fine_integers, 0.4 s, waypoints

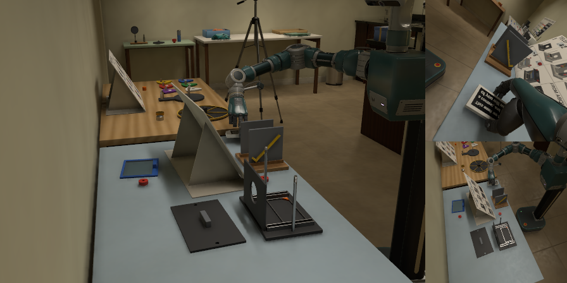R 556 -209 38, 1 1 -100, 1 100 1, 53, tips 15 12 124, 24 80 126, 6 80 125, -9 40 59, -21 40 53. Base. Camera 786 1408 575, -6 -94 -33, -100 8 -2
55564,-20866,3818,226,31305,128,5277,1489,1218,12423,2370,7987,12552,630,8004,12527,-939,4020,5852,-2115,4006,5345,0,0,0

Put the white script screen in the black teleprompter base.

55539,-20927,4605,247,31316,128,3833,1593,3191,12123,2286,6907,12440,557,7039,12331,-1039,4169,5652,-2129,4155,5070,0,0,0
